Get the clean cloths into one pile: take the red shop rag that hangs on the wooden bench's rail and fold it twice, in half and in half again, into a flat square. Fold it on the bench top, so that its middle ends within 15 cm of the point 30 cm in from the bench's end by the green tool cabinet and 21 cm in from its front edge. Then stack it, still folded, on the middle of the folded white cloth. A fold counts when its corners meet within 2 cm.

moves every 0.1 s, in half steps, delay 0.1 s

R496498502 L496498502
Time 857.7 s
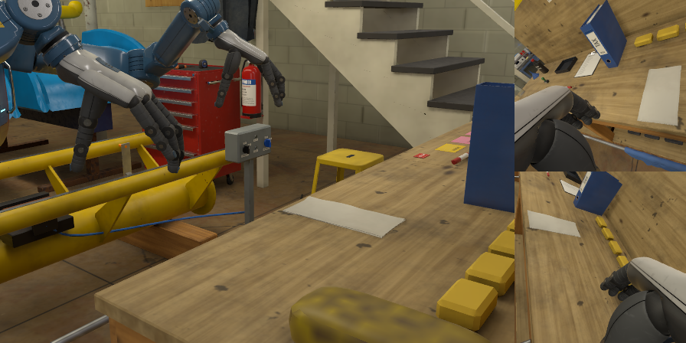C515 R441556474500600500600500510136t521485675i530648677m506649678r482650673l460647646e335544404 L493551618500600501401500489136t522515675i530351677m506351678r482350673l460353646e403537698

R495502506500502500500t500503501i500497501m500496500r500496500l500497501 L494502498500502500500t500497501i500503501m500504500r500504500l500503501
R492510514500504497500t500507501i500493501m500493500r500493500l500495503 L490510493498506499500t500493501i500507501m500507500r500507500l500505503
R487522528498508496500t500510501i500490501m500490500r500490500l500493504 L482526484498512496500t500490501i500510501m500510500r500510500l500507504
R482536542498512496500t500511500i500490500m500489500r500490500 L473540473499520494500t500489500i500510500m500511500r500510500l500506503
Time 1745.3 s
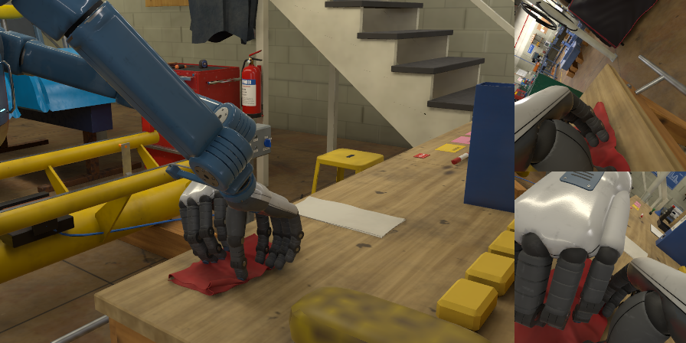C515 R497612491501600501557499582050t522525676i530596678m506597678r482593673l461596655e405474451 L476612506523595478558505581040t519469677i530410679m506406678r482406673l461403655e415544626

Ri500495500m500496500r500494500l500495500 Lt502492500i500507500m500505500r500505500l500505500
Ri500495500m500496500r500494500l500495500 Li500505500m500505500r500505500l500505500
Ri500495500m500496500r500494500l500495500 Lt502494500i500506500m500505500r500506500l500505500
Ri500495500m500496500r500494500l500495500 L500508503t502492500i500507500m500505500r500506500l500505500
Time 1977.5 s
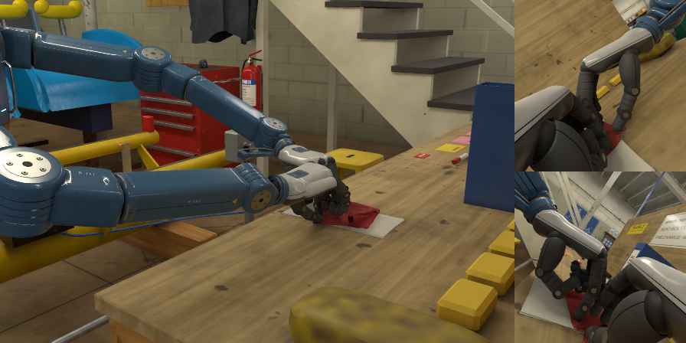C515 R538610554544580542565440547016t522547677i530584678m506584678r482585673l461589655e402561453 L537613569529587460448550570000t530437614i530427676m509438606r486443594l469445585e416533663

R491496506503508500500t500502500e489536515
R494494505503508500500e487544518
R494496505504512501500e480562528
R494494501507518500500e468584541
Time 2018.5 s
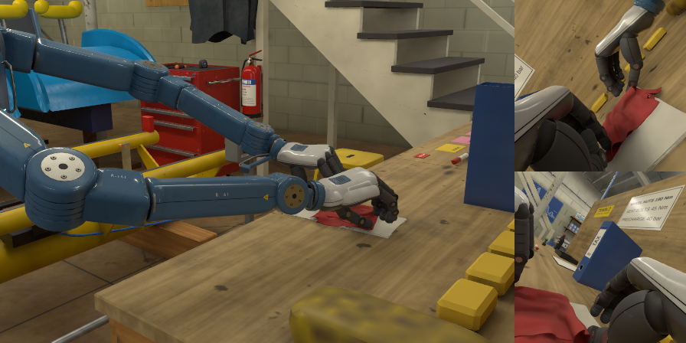C515 R566610544555576533573436524015t521548676i530584678m506584678r482585673l461589655e410567472 L550612588557581486438554557000t530438614i530426677m507449659r486451652l469445585e411544675

Lm500503495r501507492
Lm500502496r501505493
Lm500501496r501502495
Lm500501496r500501496
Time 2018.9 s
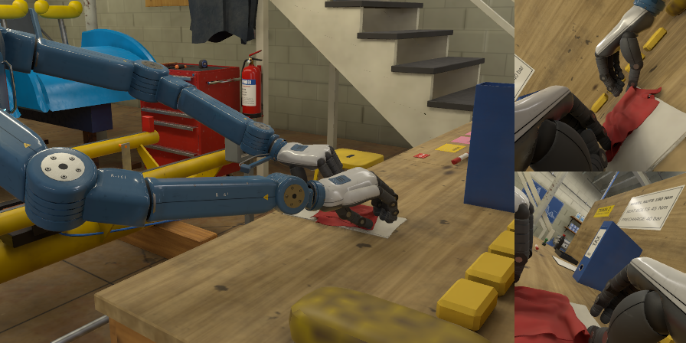C515 R566610544555576533573436524015t521548676i530584678m506584678r482585673l461589655e410567472 L550612588557581486438554557000t530438614i530426677m507454652r487460642l469445585e411544675

Lm501501496r500501496
R493492503 L497494500m501501496r500501496
R492486501 L497488500m500501496r500501496
R490474497t500498501 L496480502m500501496r500500496
R484466498t500501500 L494474501499502502500m500501496r500500496
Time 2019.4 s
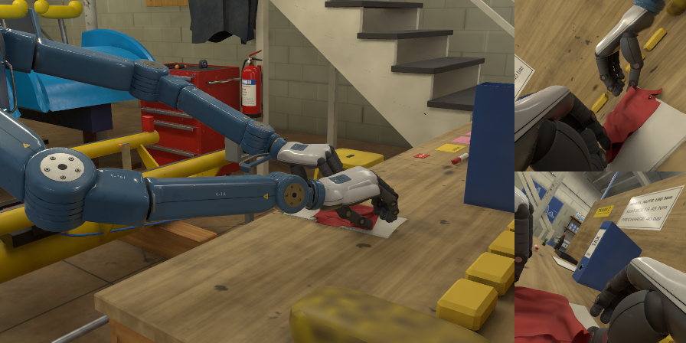C515 R566609543555576533573436524017t521546677i530584678m506584678r482585673l461589655e410567471 L550611587557581486438554557000t530438614i530426677m508455647r488461636l469445585e411543675

R472466502501496498500 L494474498498504503500m500501496r500500496
R455474507503492500500t501502500 L495476496495508504500m500501496r500500496
R441482510503488500500 L491486491491512506500m500501496r500500496
R428490517506484499500t500501500 L490490490490514507500m500501495r500500496
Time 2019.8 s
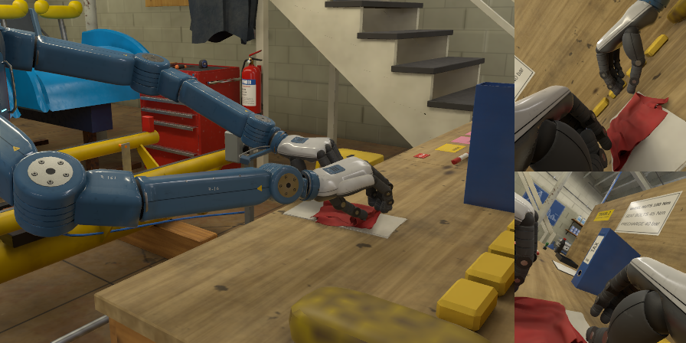C515 R561603542555576535572436526016t521547677i530584678m506584678r482585673l461589655e407567465 L549607586555582483439554558000t530437614i530426677m508455644r488461630l469445585e412538676

R424494524506482499500 L489494487491514509500r500500496
R424498527504484501500 L489496487491512509500m500501495r500500496
R430500536504488501500 L489498487494510505500m500501495r500500496
R436502548 L488500486496506502500m500501495r500500496
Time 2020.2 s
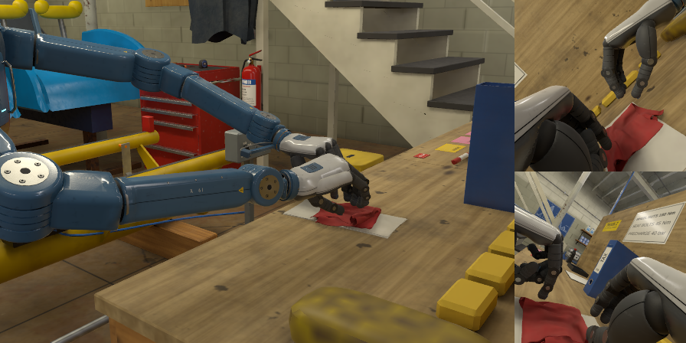C515 R547601545552574542568434531015t521548677i530584678m506584678r482585673l461589655e401564453 L547606583548583472441554560000t530437614i530426677m508455641r488461625l469445585e413535675

R445502556502494501500 L488502486m500501495r500500496
R450504555 L488504486m500502494r500499496
R458506548 L488506489r500499496
R462512542 L488508489m500502494r500499496
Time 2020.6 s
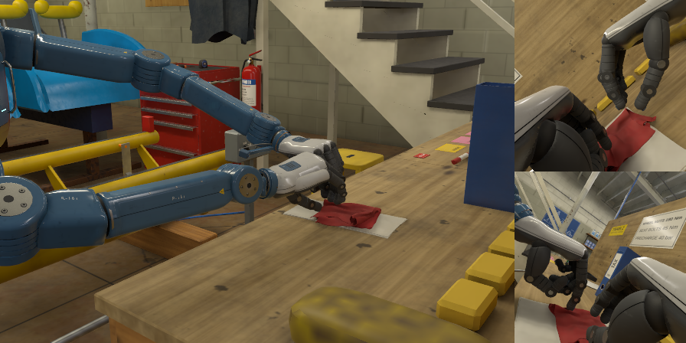C515 R535603555550574545567434533015t521548677i530584678m506584678r482585673l461589655e394576454 L545607579547583469443555561000t530437614i530426677m508454638r488461620l469445585e413536674

R476514530 L492510494r500499496
R485516521 L495514496m501502494r500499496
R493518513 L497516500r500499496
R497516508 L496514502m500502494r500499496
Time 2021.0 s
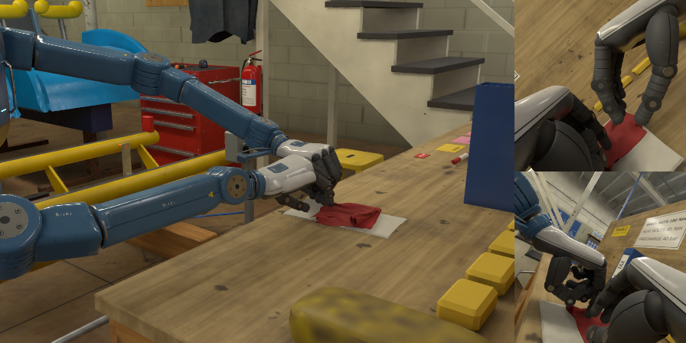C515 R530606561550574545567434533015t521548677i530584678m506584678r482585673l461589655e390584459 L544610577546583469443555561000t530437614i530426677m508454636r488460614l469445585e413538673

R496512505 L496510502r500499496
R496508505 L496508502r500499496
R498504503 L497504500m500501494r500499496
R496502502 L497502500r500498496
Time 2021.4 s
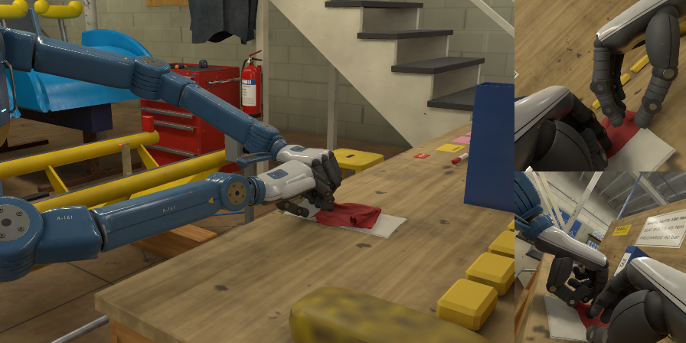C515 R530610562550574546567434533015t521548677i530584678m506584678r482585673l461589655e390585460 L544613577547583469443555561000t530437614i530426677m507454635r488458609l469445585e413541672

Lr500498497
Lm501502494r500499498
hold
R498498503
Lm500501494
hold
R499498502
Lm501501494
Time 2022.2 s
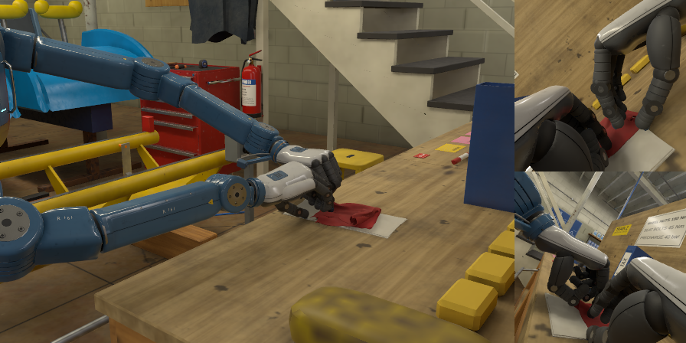C515 R530610562550574546567434533015t521548677i530584678m506584678r482585673l461589655e390585460 L544613577547583469443555561000t531437614i530426677m507453630r488456604l469445585e413541672

hold
Lm501501494
Lm500501494
hold
Lm500501494
R499498502 Lm500500495
R498500503 Lm500500495
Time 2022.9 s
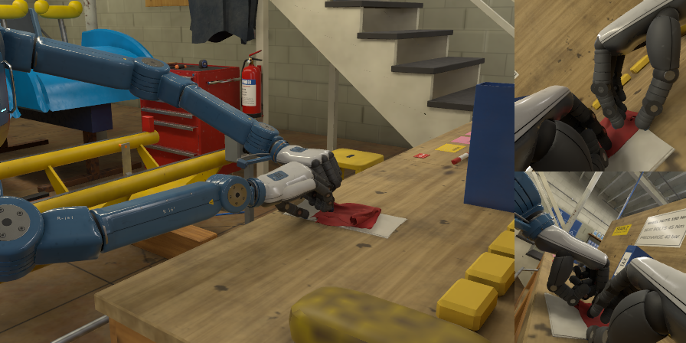C515 R530610562550574546567434533015t521548677i530584678m506584678r482585673l461589655e390585460 L544613577547583469443555561000t530438614i530426677m508453622r488456604l469445585e413541672

R498500503 Lm500500495
hold
R498500503
Rt500499500
hold
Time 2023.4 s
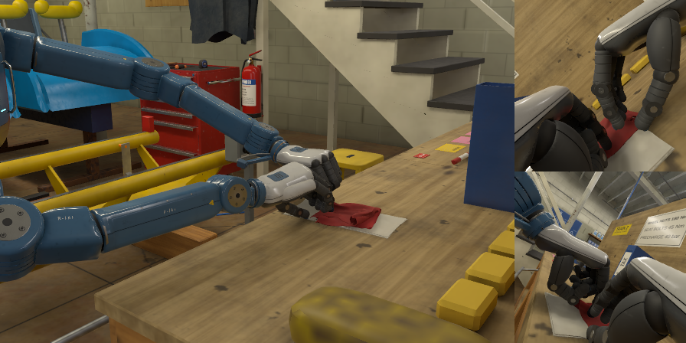C515 R530611562550574545567434533014t521549677i530584678m506584678r482585673l461589655e390585460 L544613577547583469443555561000t530438614i530426677m508453617r488456604l469445585e413541672

hold
Rt500498500 L498502503
hold
L502500504
Rt500497501 L504500505
L504502508
L504500508
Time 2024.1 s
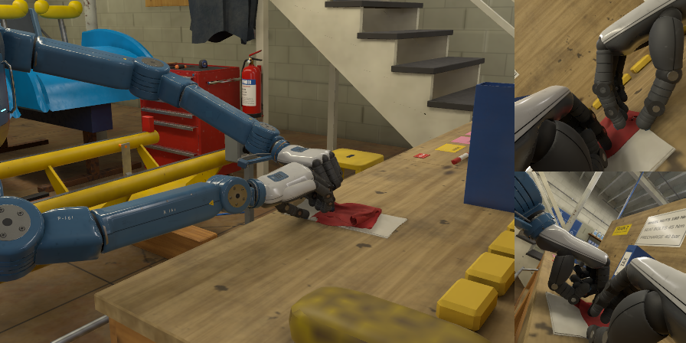C515 R530611562550574545567434533014t521549676i530584678m506584678r482585673l461589655e390585460 L545613578547583469443555561000t530438614i530425677m508453617r488456604l469445585e413541671

L504500508
L505500506
Rt500497501 L504500505
hold
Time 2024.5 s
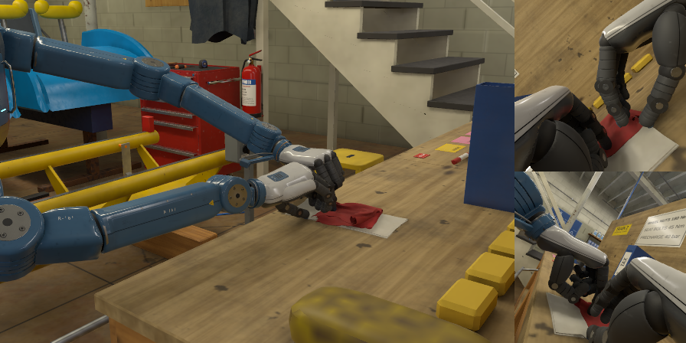C515 R530611562550574545567434533014t521549676i530584678m506584678r482585673l461589655e390585460 L546613579546583469443555561000t530438614i530425677m508453617r488456604l469445585e413541670

L499500504
Rt500496501
hold
hold
R497494500
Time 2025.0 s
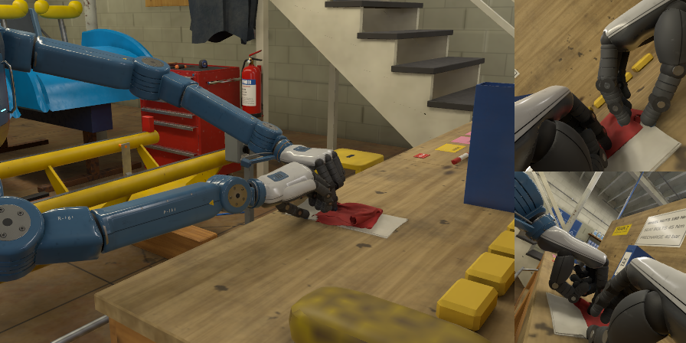C515 R530611562550574546567434533014t521549677i530584678m506584678r482585673l461589655e390585460 L547613579547583469443555561000t530438614i530425677m508453617r488456604l469445585e413541670

R497490500
R497482498
R498474496
R503474490t500501500
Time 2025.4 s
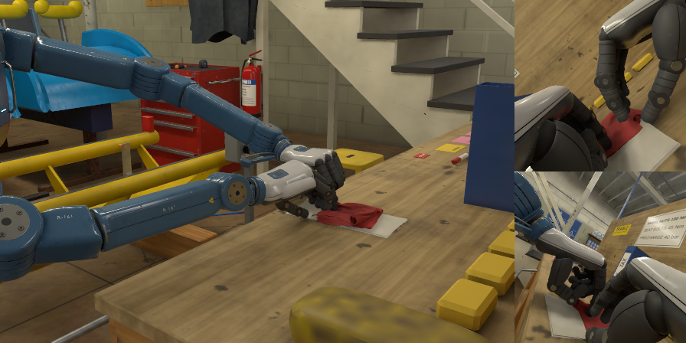C515 R530609561550574545567434533017t521546677i530584678m506584678r482585673l461589655e390585459 L547613579547583469443555561000t530438614i530425677m508453617r488456604l469445585e413541670

R508478486t500502499
R512484479
R514488478t500502499
R516490477t500501500
